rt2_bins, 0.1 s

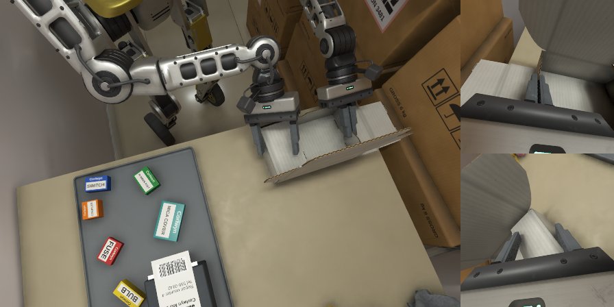R 554 -52 76, 69 -33 -64, -68 -58 -45, 70. L 639 122 44, 79 -36 -50, -42 -91 0, 2. Base. Camera 607 -250 642, -20 19 -96, 67 74 1

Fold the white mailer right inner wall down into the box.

0 129 128 127 119 133 136 99 128 128 128 128 128 128 255 128 128 128
